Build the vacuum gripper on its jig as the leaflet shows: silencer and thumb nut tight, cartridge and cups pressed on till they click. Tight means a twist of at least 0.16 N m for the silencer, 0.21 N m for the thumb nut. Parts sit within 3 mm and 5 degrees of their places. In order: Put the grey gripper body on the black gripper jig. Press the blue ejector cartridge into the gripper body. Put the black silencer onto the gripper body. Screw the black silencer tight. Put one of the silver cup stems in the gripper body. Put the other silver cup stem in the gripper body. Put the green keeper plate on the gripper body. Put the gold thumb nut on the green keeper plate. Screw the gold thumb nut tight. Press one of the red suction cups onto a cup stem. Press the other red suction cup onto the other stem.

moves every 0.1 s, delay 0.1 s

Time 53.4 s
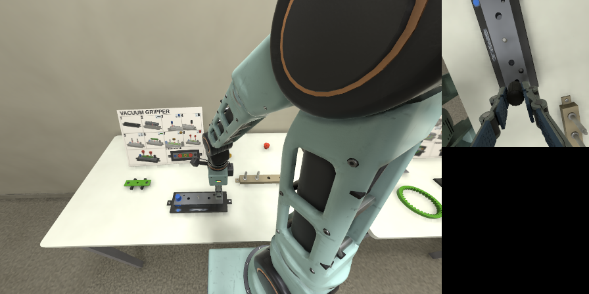C546 R498644325500600500498500600025e522505277

hold
hold
R501501501
R500503502
R500504502
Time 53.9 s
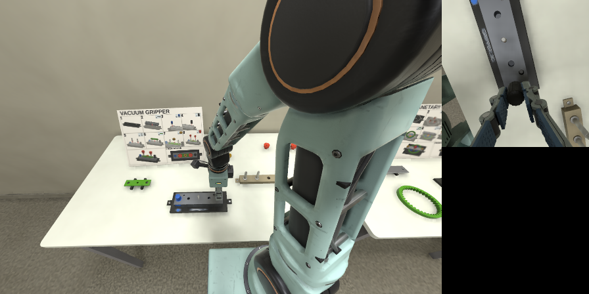C546 R498646326500600500498500600025e521505279

R500504501
R500504500
R500503500
hold
hold
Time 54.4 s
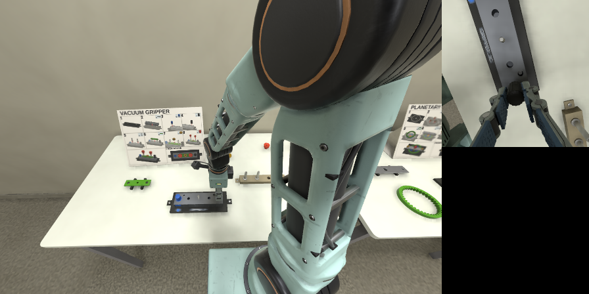C546 R498648326500600500498500600025e520506281

R500500500
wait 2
R499501500
R499502501
hold
R500501500
R500502500
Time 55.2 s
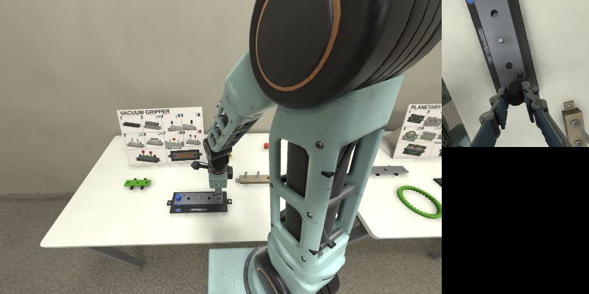C546 R498649326500600500498500600025e520506282

R500502500
R500502500
hold
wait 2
R500502500
hold
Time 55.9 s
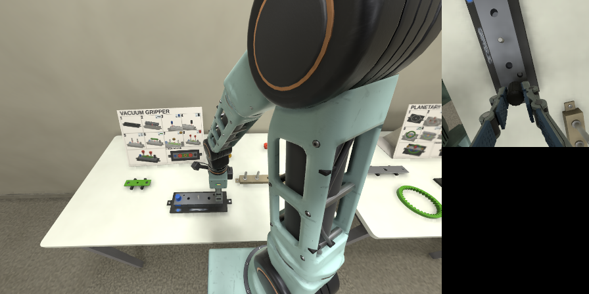C546 R498650326500600500498500600025e519507283

hold
R500501500
hold
hold
hold
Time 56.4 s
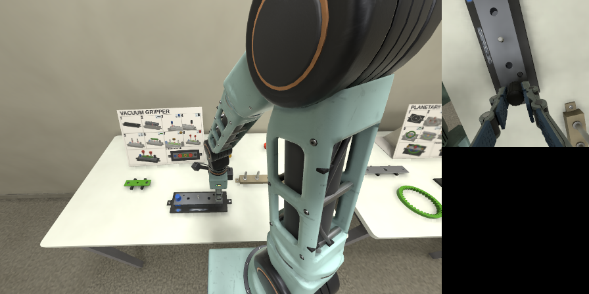C546 R498650326500600500498500600025e519507283

R500500500500505500500
R500501500500514500500
R500502500500526500500
R500502500500537500500
R500502500500544500500
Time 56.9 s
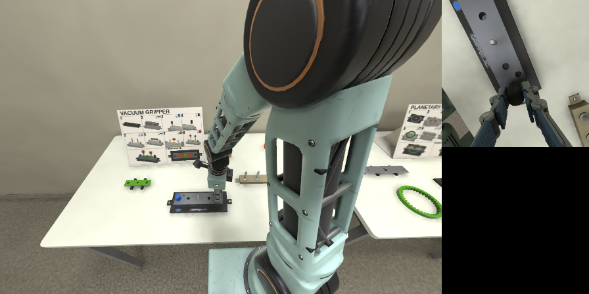C546 R498650326500600500519500598025e518507283

R500502500500546500500
R500502500500546500500
R499502500500546500500
R499501500500546500500
R499501500500546500500
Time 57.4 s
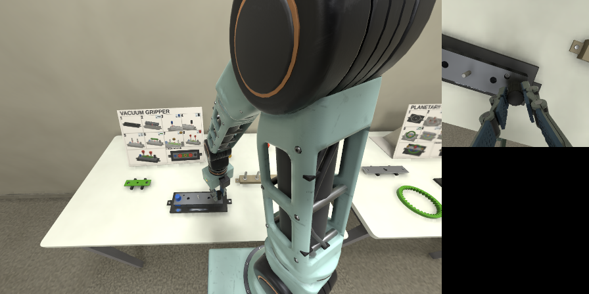C546 R498650326500600500587500550025e515507282

R500502500500547500500
R500502500501546500500
R499501500501546500500
R499501500500546500500
R499502500500546500500
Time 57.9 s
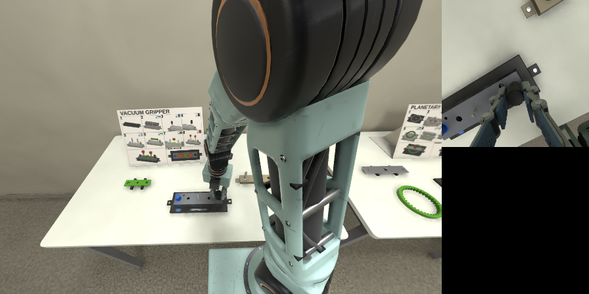C546 R497651326501600501597500474025e512507280

R500502500500546500500
R500502500500546501500
R500501500501545500500
R499501500501546500500
R500501500501546500500
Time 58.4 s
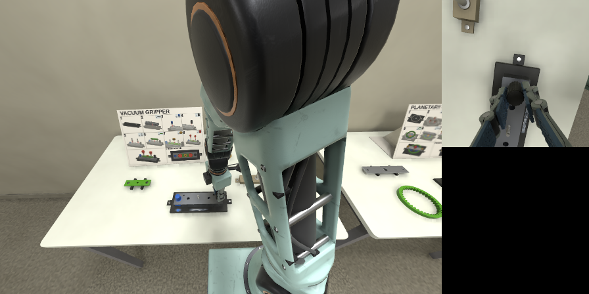C546 R497651327501600500534500406025e507508278

R500502500500546500500
R500502500501546500500
R500501500501541500500
R500501500500531500500
R500501500500520500500
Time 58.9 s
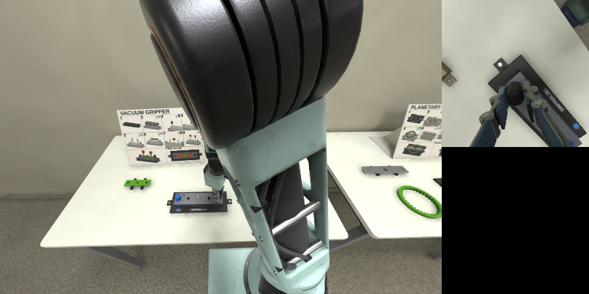C546 R497651327500600500452500412025e502509276

hold
R500501500501502500500
hold
hold
R500501500500499499515
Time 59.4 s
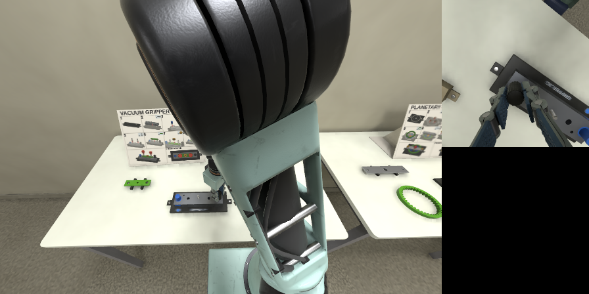C546 R498651327500600500437500422025e501509275

R500501500500499500510
hold
hold
R499500500500494499500
R499500500500485499500
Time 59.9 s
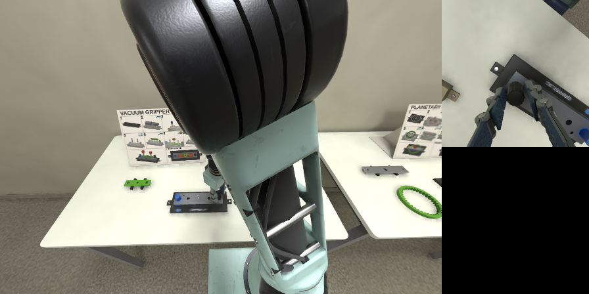C546 R498651327500600500437500422035e501509275

R500500500500473500500
R501500500500461500500
R501500500500455500500
R500500500500454500500
R500500500500453500500
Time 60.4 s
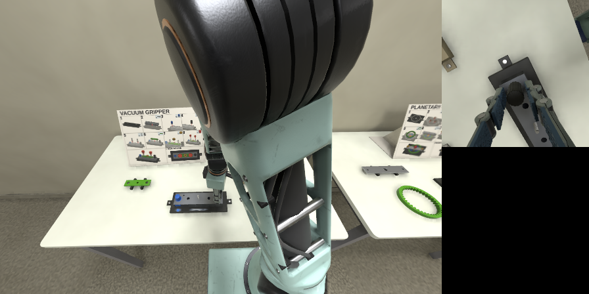C546 R497651327501600500489500401035e505508277

R500500500499453500500
R500500500499452500500
R500500500500453500500
R500500500500453500500
R500500500500453500500
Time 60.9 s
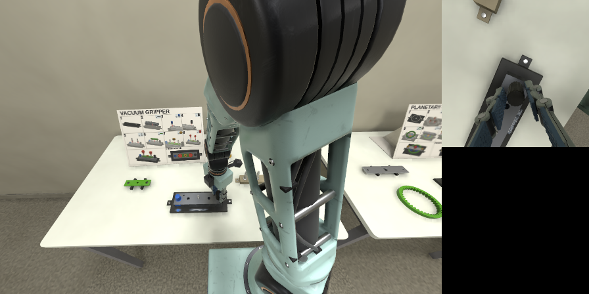C546 R497651326501600500572500430035e510508280

R500499500500453500500
R500499500500453500500
R500500500500453500500
R500500500499452500500
R500500500499453500500
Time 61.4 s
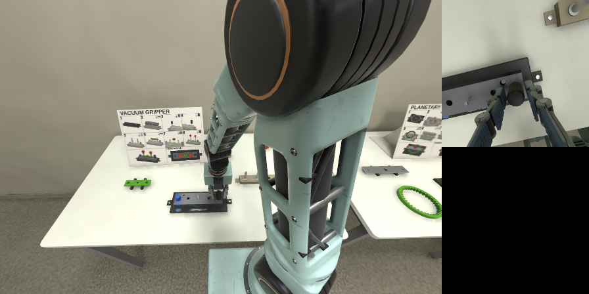C546 R497651326500600501599500513035e515507282

R500500500500453500500
R500500500500452500500
R500500500500453500500
R500500500500453500500
R500500500500453500500
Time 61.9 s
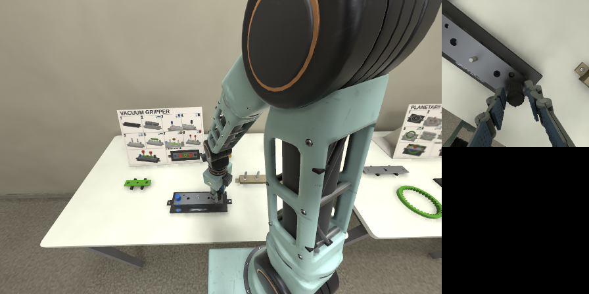C546 R498651326500600500551500586035e518507284

R500500500500453500500
R500500500500452500500e502500502
R500500500500452500500
R499500500500453500500
R500500500500453500500
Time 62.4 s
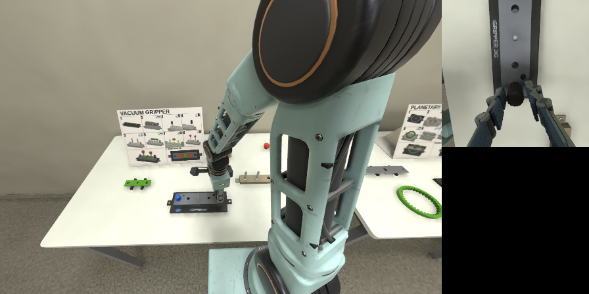C546 R498651327500600500464500593035e521507285

R500500500500454500500
R500500500500458500500
R500500500500468500500
R500500500500479500500
hold
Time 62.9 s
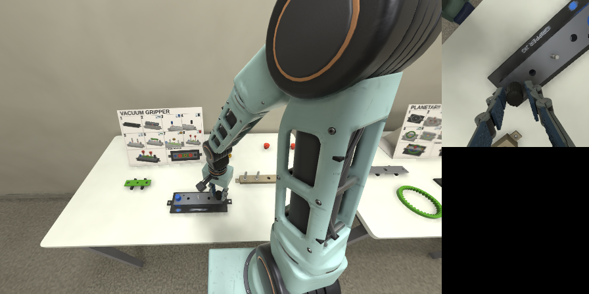C546 R498651327500600500408500539035e524507287

hold
R500500500500500500500
R500500500500500500464
hold
hold
hold
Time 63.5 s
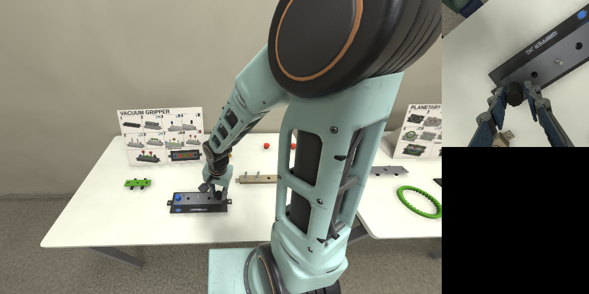C546 R498651327500600500405500532028e525507287

hold
hold
hold
hold
R500500500500505500500
R500500500500514500500
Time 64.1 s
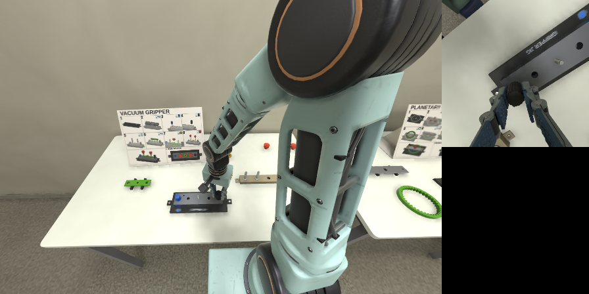C546 R498651327500600500405500532025e525507287

R500501500500525500500
R500501500500535500500
R500501500500542500500
R500501500500544500500
R500501500500543500500
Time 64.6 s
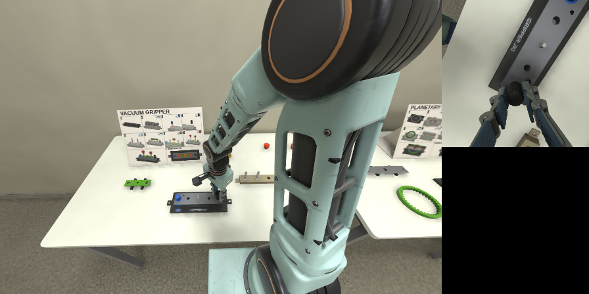C546 R498651327500600500435500576025e523507286

R500501500500544500500
R500501500501544500500
R500501500501544500500
R500501501500545500500
R500501501500544500500
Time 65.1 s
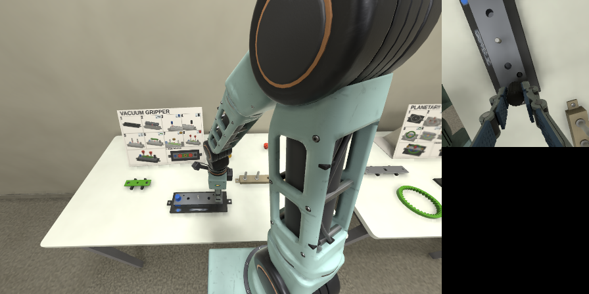C546 R498651326500600500512500599025e520507285

R500501500501544500500
R500501500501544500500
R500501500500544500500
R500501500500544500500
R499501500500545500500
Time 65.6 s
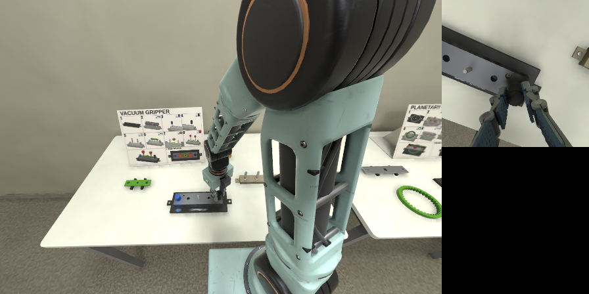C546 R498651326500600500581500558025e517507283

R499501500500544500500
R500501500500544500500
R500501500500544500500
R500501500500544500500
R499501500500543500500
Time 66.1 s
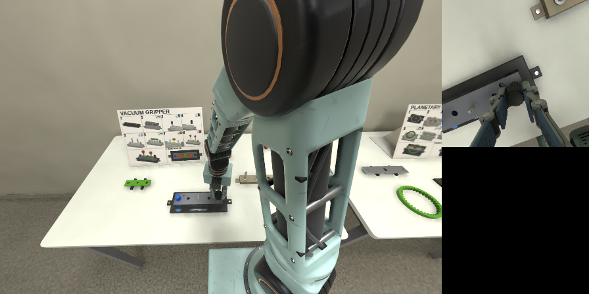C546 R497651327500600500597500477025e513507282

R499501500500544500500
R499501500500544500500
R500501500500540500500
R500501500500531500500
R499500500500519500500
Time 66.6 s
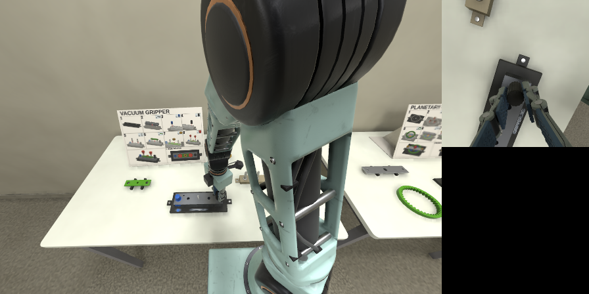C546 R497651327500600500552500414025e510508280

hold
hold
R499500500500500500500
hold
hold
hold
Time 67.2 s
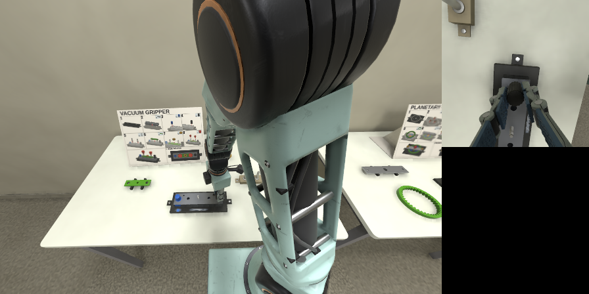C546 R497651327500600500536500407025e509508279

R500500500
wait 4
R500500500500503500500
R500500500500509500500
R500500500500514500500
R500500500500515500500
R500500500500515500500
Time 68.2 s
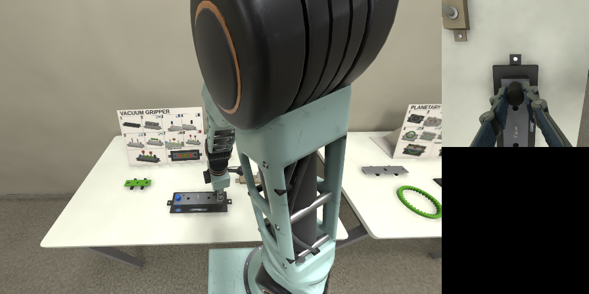C546 R497651327500600500524500403025e508508279

R500500500500516500500
R500500500500515500500
R500500500500515500500
R500500500500516500500
R500500500500515500500
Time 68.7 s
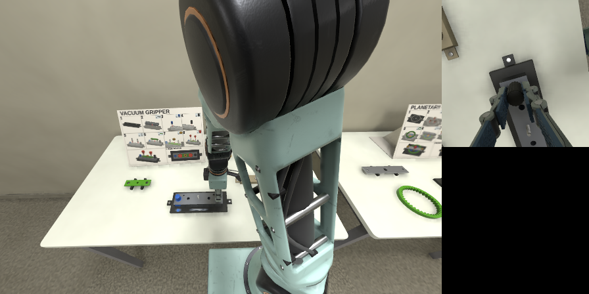C546 R497651327500600500495500400025e507508278

R500500500500515500500
R500500500500515500500
R500500500500515500500
R500500500500515500500
R500500500500515500500
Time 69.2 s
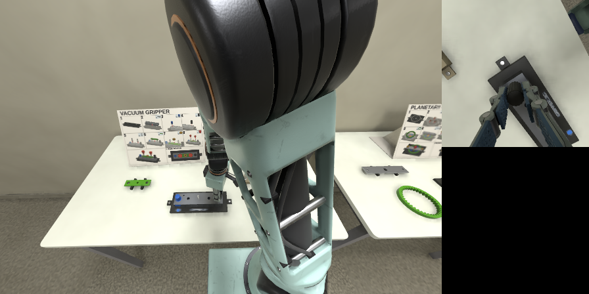C546 R498651327500600500467500406025e505509278

R500500500500515500500
R500500500500515500500
R500500500500515500500
R500500500500512500500
hold
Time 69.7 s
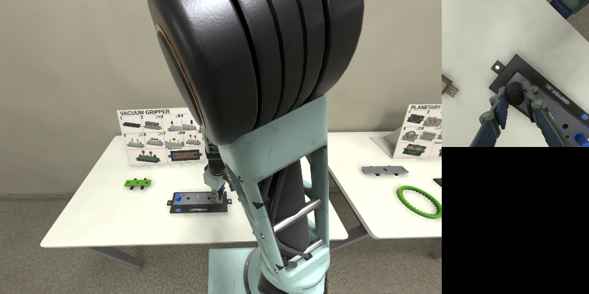C546 R498651327500600500441500419025e503509277

hold
R500500500500502500500
R500500500500515500500
R500501500500530500500
R500501500500536500500
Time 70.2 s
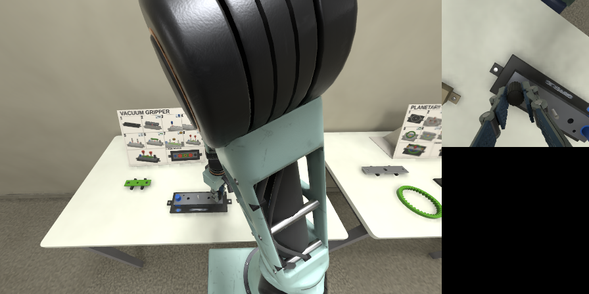C546 R498651327500600500430500428025e502509276

R500500500500537500500
R500500500500537500500
R500500500500534500500
R500500500500527500500
R500500500500520500500
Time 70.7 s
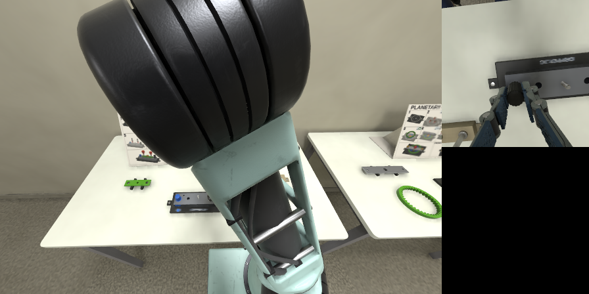C546 R498651327500600500401500489025e496511274

R500500500500517500500
R499500500500512500500
hold
hold
R500500500500500500514
